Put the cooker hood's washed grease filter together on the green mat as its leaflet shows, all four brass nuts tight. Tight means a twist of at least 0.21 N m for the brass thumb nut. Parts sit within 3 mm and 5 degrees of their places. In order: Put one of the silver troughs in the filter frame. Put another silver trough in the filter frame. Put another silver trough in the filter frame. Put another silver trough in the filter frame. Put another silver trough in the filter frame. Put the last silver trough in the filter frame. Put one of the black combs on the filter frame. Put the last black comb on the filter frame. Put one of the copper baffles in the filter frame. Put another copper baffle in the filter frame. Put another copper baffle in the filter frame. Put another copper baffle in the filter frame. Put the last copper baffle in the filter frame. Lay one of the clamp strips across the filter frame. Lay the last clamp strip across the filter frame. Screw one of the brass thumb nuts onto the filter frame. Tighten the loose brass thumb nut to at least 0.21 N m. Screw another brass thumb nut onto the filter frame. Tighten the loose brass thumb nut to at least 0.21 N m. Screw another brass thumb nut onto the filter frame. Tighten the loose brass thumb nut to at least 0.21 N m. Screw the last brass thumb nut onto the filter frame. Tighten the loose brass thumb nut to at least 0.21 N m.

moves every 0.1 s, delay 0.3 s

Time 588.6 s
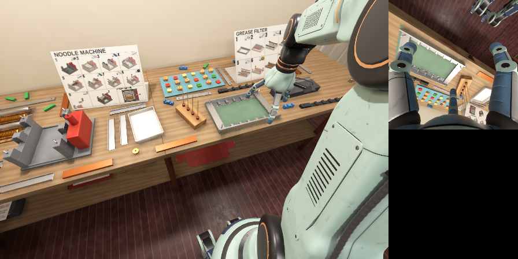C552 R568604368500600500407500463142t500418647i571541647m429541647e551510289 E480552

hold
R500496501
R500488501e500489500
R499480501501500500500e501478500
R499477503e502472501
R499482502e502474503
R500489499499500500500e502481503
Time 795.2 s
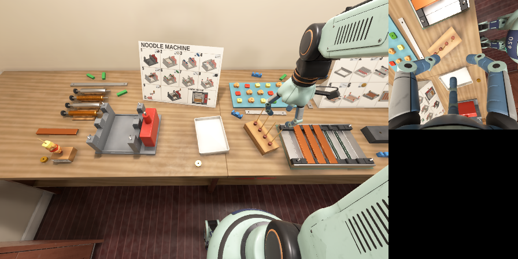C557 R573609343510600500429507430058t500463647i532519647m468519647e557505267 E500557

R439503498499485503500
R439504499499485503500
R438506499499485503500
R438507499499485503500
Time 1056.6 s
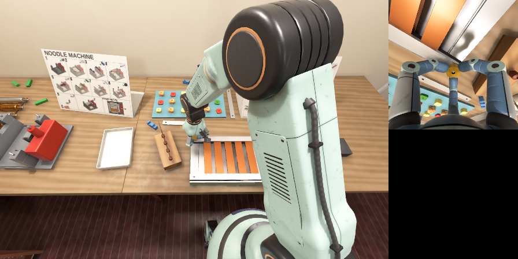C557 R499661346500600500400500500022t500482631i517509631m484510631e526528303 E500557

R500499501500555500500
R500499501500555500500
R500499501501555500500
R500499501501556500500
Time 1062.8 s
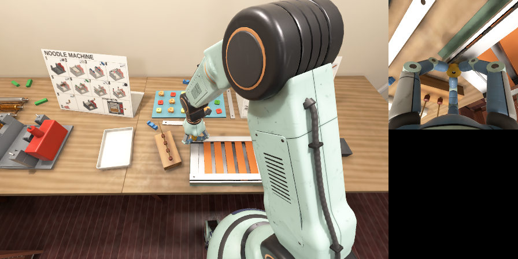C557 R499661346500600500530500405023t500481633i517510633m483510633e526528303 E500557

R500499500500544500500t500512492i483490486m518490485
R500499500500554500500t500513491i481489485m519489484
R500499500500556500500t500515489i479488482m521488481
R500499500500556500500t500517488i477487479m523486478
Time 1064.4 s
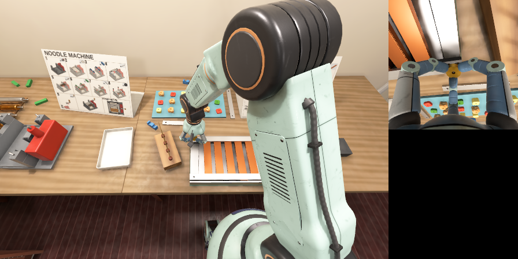C557 R499662346500600500427500568022t500481631i517509632m484509632e526528303 E500557

R500499501501552500500t500518486i473490477m522484477
R500499501501534500500
Ri471495478m519481478
hold
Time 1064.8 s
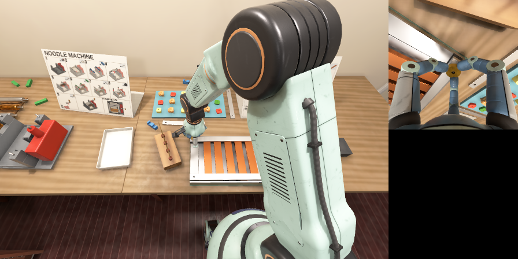C557 R499662346500600500489500599022t500481632i519506631m485511632e526528303 E500557

Ri470496477m519479477
Rt500514490i476494482m517486483
Rt500505497i491498496m506494496
Rt500499500i501500500m499500500
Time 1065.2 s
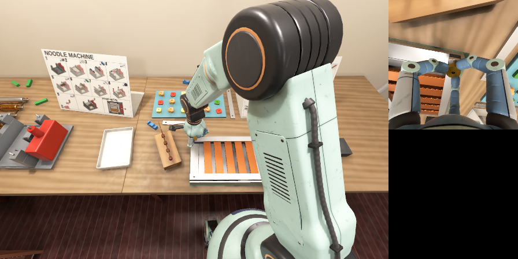C557 R499662346500600501528499596022t500482631i520503631m487513632e526528303 E500557

Rt500497500i503502500m497502500
Rt500495500i505503500m495503500
Rt500495500i503506501m494501500
Ri500506501m495499501
Ri499505501
Rt500500501i499503501
Ri499502500m499499500
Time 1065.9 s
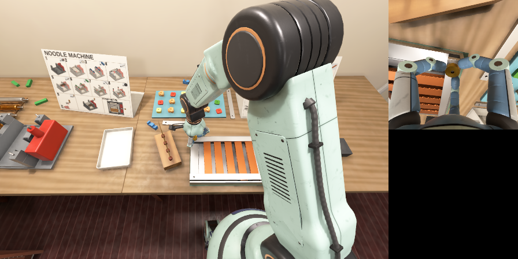C557 R499661347500600501529499596032t500476632i523506632m482515632e526528303 E500557

hold
R500499500
R500497500
R500493500
R500488500
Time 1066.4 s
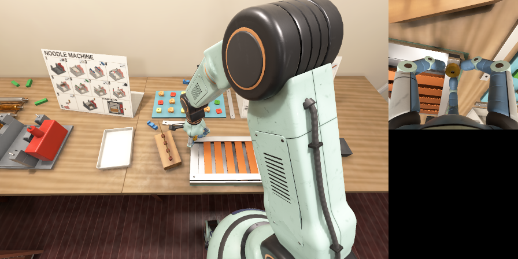C557 R499661347500600501529499596034t500475633i522512633m479513633e526528303 E500557

R500482500
R500477500
R500479500
R500484500
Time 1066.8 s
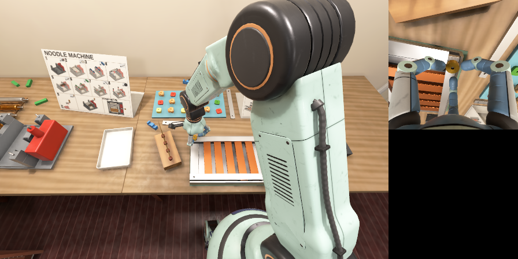C557 R499657346500600501529499596033t500475633i521512632m479513633e527526301 E500557

R500491500
hold
hold
hold
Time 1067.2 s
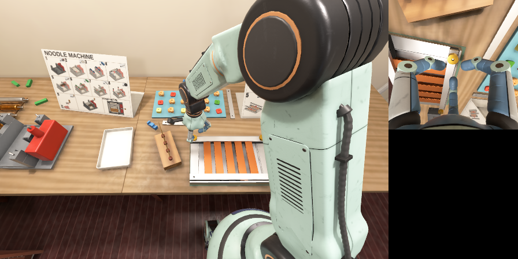C557 R499649347500600501529499596033t500475633i521512632m479513633e529522297 E500557

R493488498500494500500t500496500i504503500m496502500
R485473495500488500500
R478459492500482500500i503502500
R472451491499476500500
R467449490499474500500
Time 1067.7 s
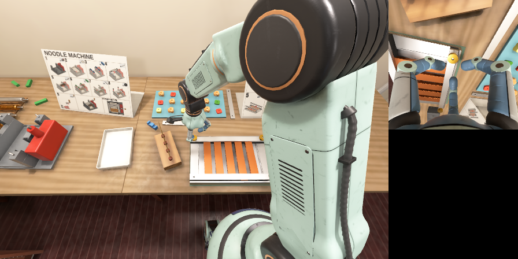C557 R499648346500600500528500596034t500475633i522512632m479513633e530521295 E500557

R462453489499474500500
R457468487499476500500
R454485485499478500500
R460496487499482500500
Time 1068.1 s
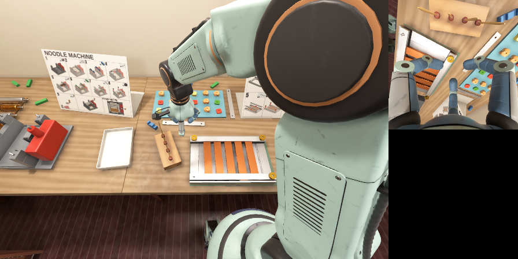C557 R489630343500600501498499600042t500471633i525514632m475515633e530515285 E500557

R470499491499487500500
R484500495500493501500
hold
hold
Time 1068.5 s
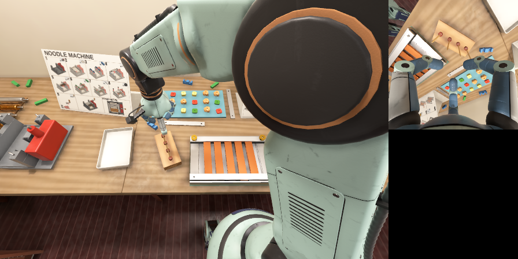C557 R469618336501600500461500592042t500471633i525515632m475515633e524516282 E500557

hold
hold
B500501500
B500504500
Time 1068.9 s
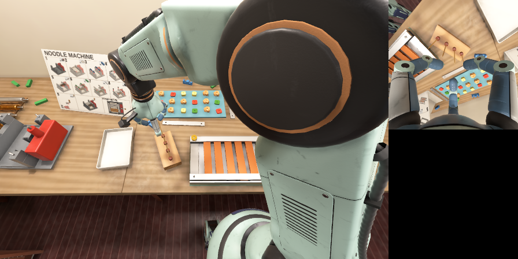C557 R465618334500600500456500590042t500471633i525515632m475515633e522516282 E500557

B499508500
B499511500
B499514500
B498517500
B498520501
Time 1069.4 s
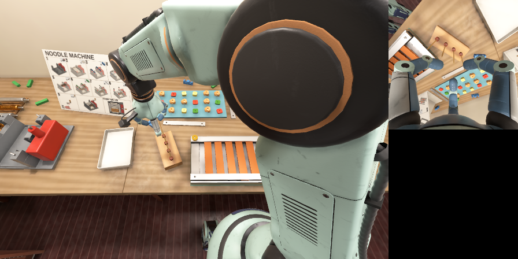C557 R464618334500600500456500590042t500471633i525515632m475515633e522516282 E500557

B498523501
B497526500
B497528500
B497530500
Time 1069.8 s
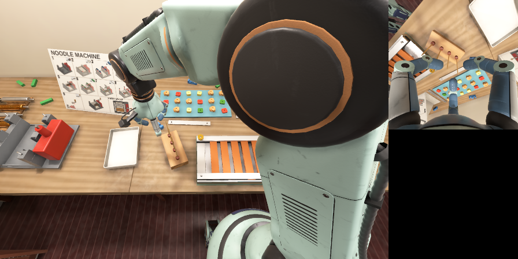C557 R465618334500600500456500590042t500471633i525515632m475515633e522516282 E500557

B497532501
B497534501
B497535501
B496537500
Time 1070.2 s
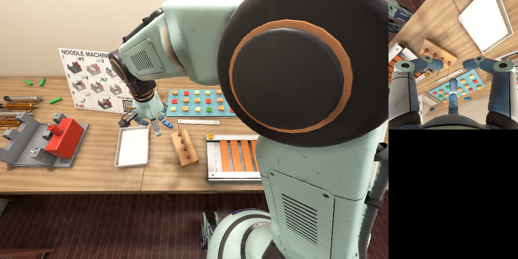C557 R465618334500600500456500590042t500471633i525515632m475515633e522516282 E500557

B496537500
B496539500
B496539501
B496539501
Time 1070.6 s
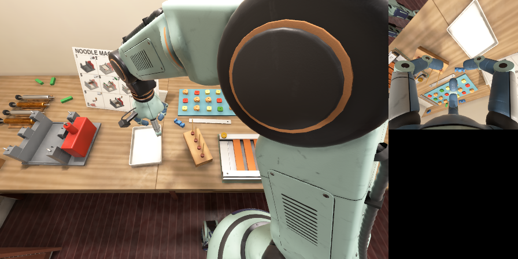C557 R465618334500600500456500590042t500471633i525515632m475515633e522516282 E500557

B496540501
B497540500
B497538500
B496537501
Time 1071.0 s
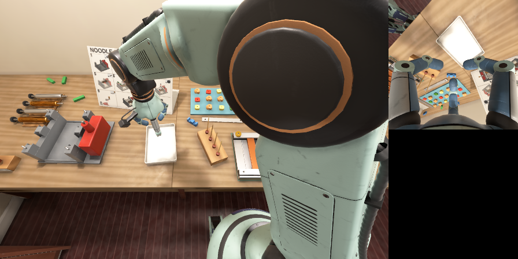C557 R465618334500600500456500590042t500471633i525515632m475515633e520516282 E500557

B496537501
B496536501
B497535500
B497533500
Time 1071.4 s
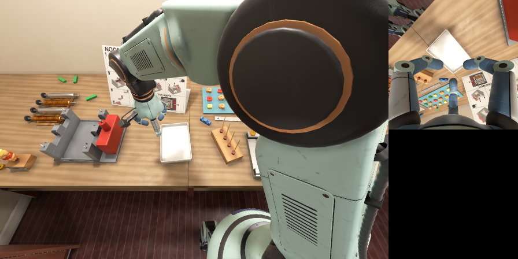C557 R465618334500600500456500590042t500471633i525515632m475515633e522516282 E500557

B497530500
B497528501
B498525501
B498523500
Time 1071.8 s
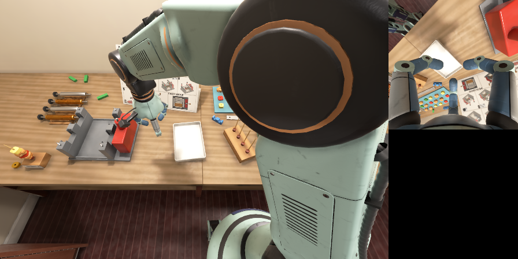C557 R465618334500600500456500590042t500471633i525515632m475515633e523516282 E500557

B498521500
B498518500
B498515500
B499512500
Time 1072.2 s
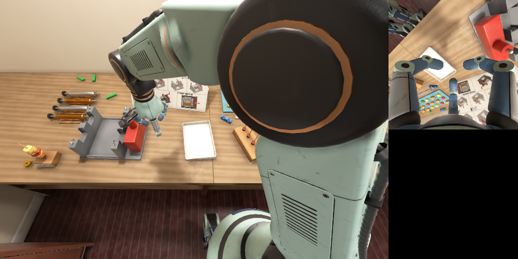C557 R465618334500600500456500590042t500471633i525515632m475515633e522516282 E500557

B499508500
B500505500
hold
B500502501
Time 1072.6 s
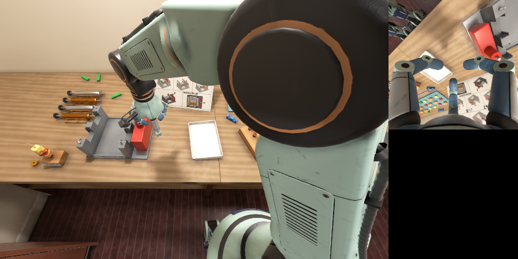C557 R465618334500600500456500590042t500471633i525515632m475515633e522516282 E500557

B500505501
B501510500
B501514500
B502518500
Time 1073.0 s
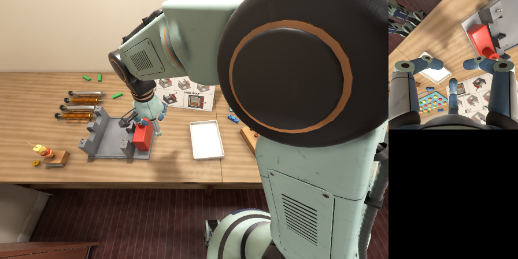C557 R465618334500600500456500590042t500471633i525515632m475515633e522516282 E500557

B502521500
B502524500
B503528500
B503530500
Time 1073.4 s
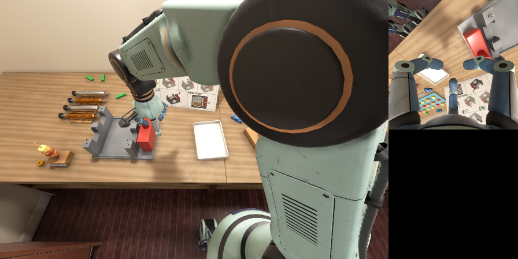C557 R465618334500600500456500590042t500471633i525515632m475515633e521516282 E500557

B503532501
B503534501
B504535500
B504537500
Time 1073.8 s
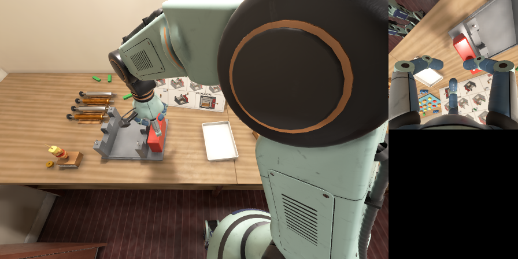C557 R465618334500600500456500590042t500471633i525515632m475515633e522516282 E500557

B504537500
B504539501
B504538501
B504538500
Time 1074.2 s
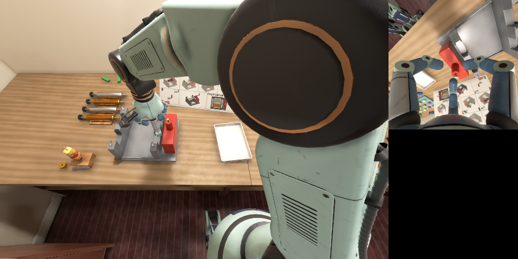C557 R465618334500600500456500590042t500471633i525515632m475515633e522516282 E500557

B504537500
B503536500
B503533501
B503531501
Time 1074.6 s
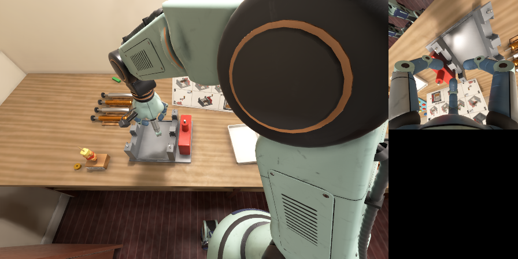C557 R465618334500600500456500590042t500471633i525515632m475515633e522516282 E500557

B503530500
B503528500
B503524500
B502521500
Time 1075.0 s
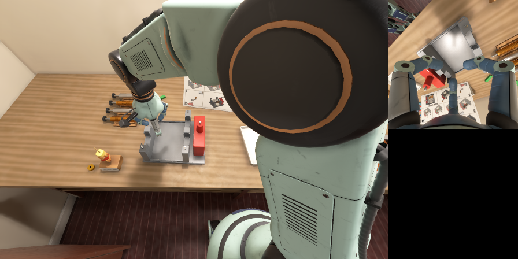C557 R465618334500600500456500590042t500471633i525515632m475515633e522516282 E500557

B501516500
B501513501
B501510500
B501506500
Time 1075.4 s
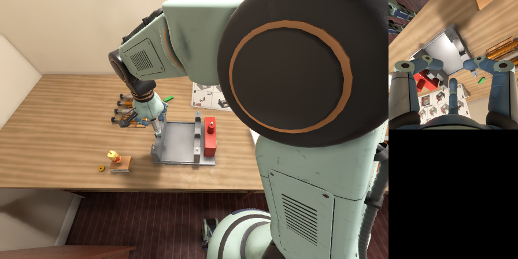C557 R465618334500600500456500590042t500471633i525515632m475515633e523516282 E500557

hold
hold
hold
hold
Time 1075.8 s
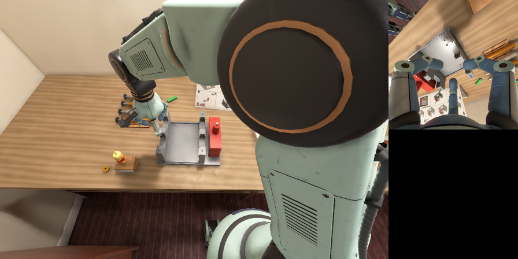C557 R465618334500600500456500590042t500471633i525515632m475515633e523516282 E500557

hold
R487504505500499500500
R472506508500498500500
R456505504500497500500
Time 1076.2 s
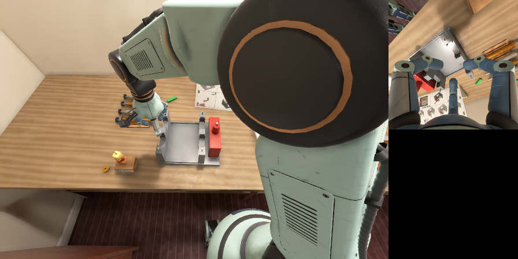C557 R465618334500600500456500590042t500471633i525515632m475515633e522516282 E500557

R446501495500496500500
R446495482500495500500
R450488472501495501500
R455482464501495501500
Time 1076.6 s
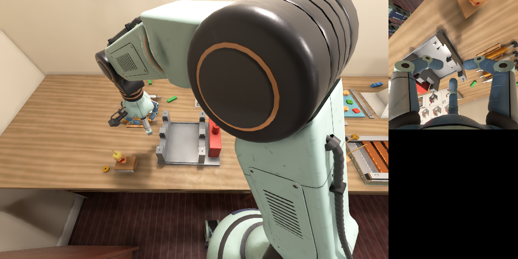C557 R453620336500600500453500588042t500471633i525515632m475515633e514522285 E500557

R461480459500496501500
R463478456500496501500
R463480457500495500500
R459485458499495500500
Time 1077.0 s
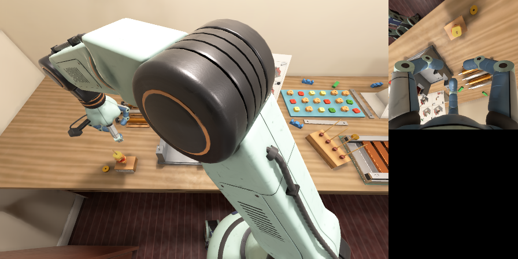C557 R432615324500600500447500585042t500471633i525515632m475515633e503527282 E500557

R458494466499495500500
R465514491500495500500
R475534516500496500500
R485547531499496501500
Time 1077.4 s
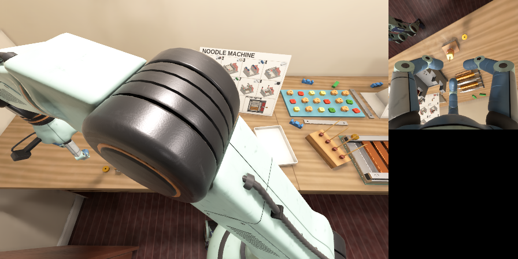C557 R415607305500600500441500581042t500471633i525515632m475515633e495530274 E500557

R492552531499495501500
R497556519500495501500
R498558506501496501500
R500557499501496501500
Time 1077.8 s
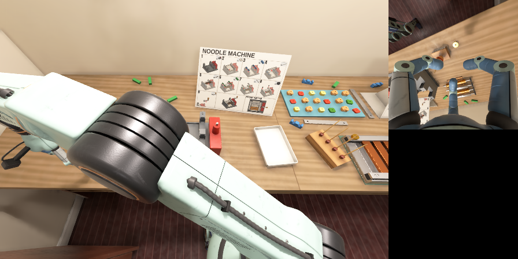C557 R403618307501600500436501577042t500471633i525515632m475515633e484544277 E500557

R501552497500496500500
R501542497500497500500
R501531499
R501516500
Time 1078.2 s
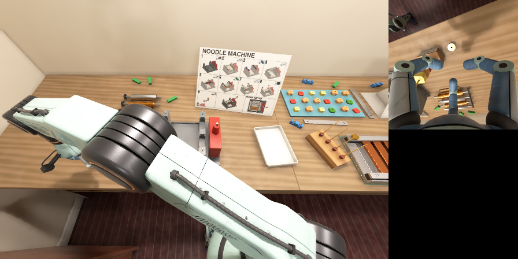C557 R402640312500600500431500573042t500471633i525515632m475515633e479554281 E500557

hold
hold
hold
R500511500
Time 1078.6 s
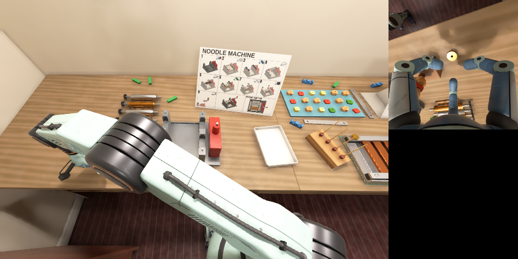C557 R403656311501600500429501570042t500471633i525515632m475515633e476560282 E500557

R501522499
R502527500
R502526500500499501500
R501523500
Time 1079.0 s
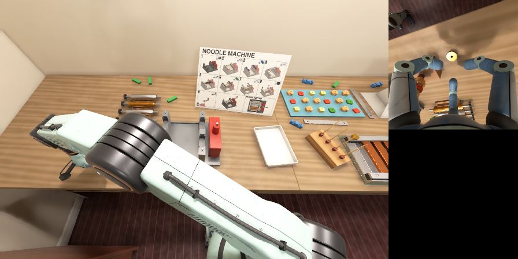C557 R402658311500600500429500570042t500471633i525515632m475515633e476560282 E500557

R500519500
R500514500
R500511500
hold
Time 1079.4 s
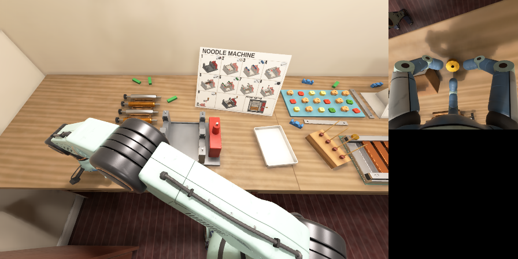C557 R403670311500600500428500570042t500471633i525515632m475515633e474565283 E500557

hold
R500499499t500507500i495497500m505497500
R500496499t500513500i490494500m510494500
Ri490494500m510494500
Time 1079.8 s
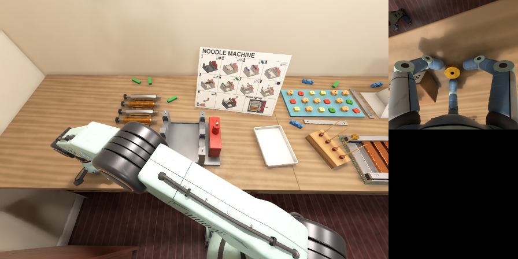C557 R403674311500600500428500570042t500471632i525514632m475514632e473568284 E500557

Rt500500499i498499499m502499499
Rt500502497i495497496m505497496
Rt500506495i490495492m509495492
R500498500m510495494
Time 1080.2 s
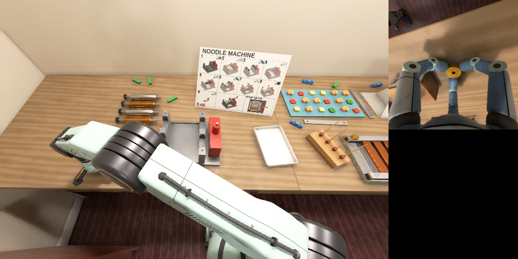C557 R403673311500600500428500570026t500480633i519511633m481511632e474567283 E500557

R500495500t500507497i490495495m510494495
R500491500
R500488500m510494494
R500479500t500507496i491495495
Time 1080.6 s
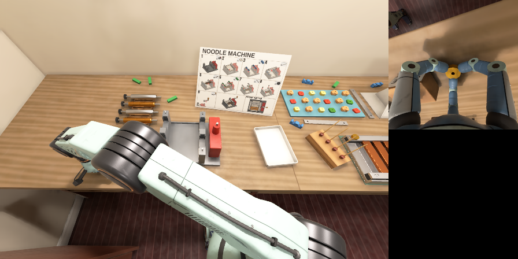C557 R403673311500600500428500570022t500481631i517509630m483510631e474567283 E500557

R500471500
R500467500
R500469500
R500481500
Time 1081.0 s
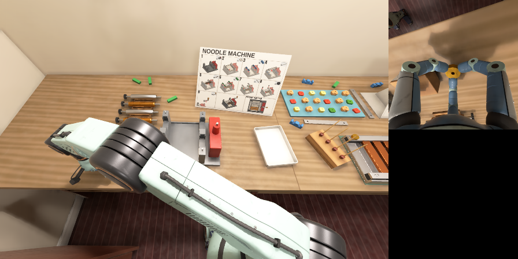C557 R403667311499600500428500570022t500481632i516509631m483509632e475564283 E500557

R500493500
hold
hold
R500486500
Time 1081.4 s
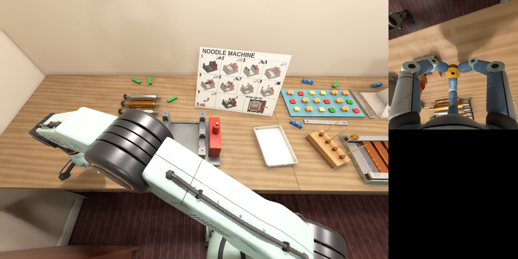C557 R403655311499600500428500570022t500481632i516509631m483509632e477557282 E500557

R500469500500498500500
R500452500500497500500
R502444501500496499500
R514449508500496499500
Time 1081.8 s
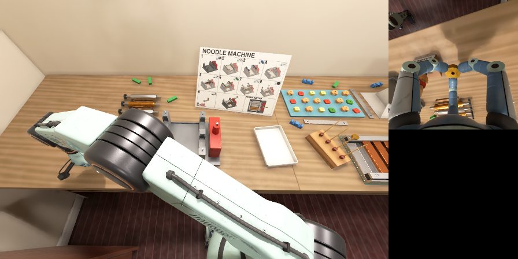C557 R403653311500600500428500570022t500482632i516509631m483509632e478556281 E500557

R528458517500496500500
R541471526500496500500
R549484530500496499500
R552492532500496499500
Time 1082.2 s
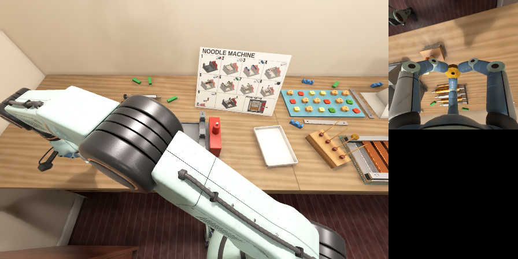C557 R404633312500600500425500566022t500482632i516509631m483509632e483546280 E500557

R552496533500496499500
R553498533500496499500
R553499532500495500500
R553499532500495500500i492495496m511495493
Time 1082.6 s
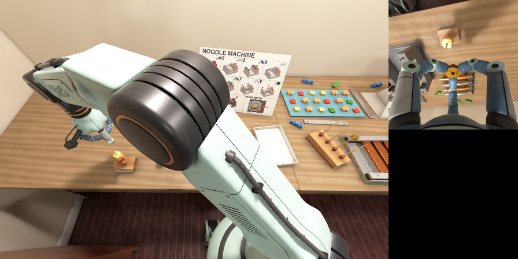C557 R425622325499600500421499561022t500482632i516509631m483509632e497533284 E500557

R554499532500496499500
R554500530500496499500
R555500529500496499500
R556500525500496499500
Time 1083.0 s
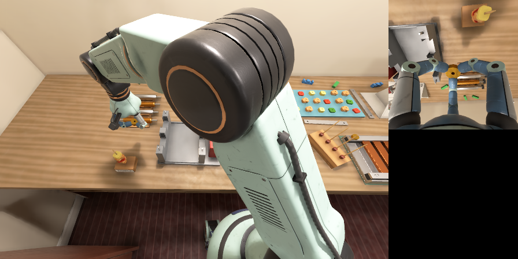C557 R448621340499600500417499555022t500482632i516509631m483509632e510526289 E500557

R557499522500496499500
R560499519500496499500
R561500516500496499500
R561500512500496499500
